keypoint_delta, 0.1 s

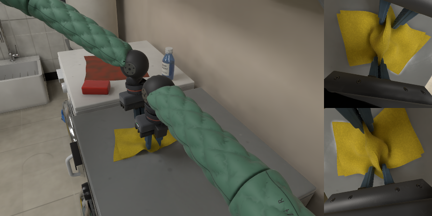R -11 537 566, -6 99 12, 89 0 46, 24. L -58 529 658, 7 99 -12, -87 0 -50, 4. Camera 560, 2 58 82, 100 -3 0

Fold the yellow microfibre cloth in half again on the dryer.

R500498499496500499504499503 L500500500503500503496500499
